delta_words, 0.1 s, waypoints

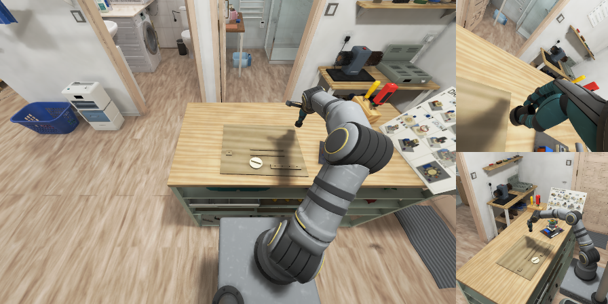R 352 521 592, 0 100 1, 56 0 83, 14, tips 13 25 104, 20 50 105, 5 52 105. Base. Head 0 53. Camera 675, 0 80 60, 100 0 0

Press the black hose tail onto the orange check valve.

R right 76 up 19 near 41 cw 5 close 14t501520493i498490497m500491496 B500501500 E501500
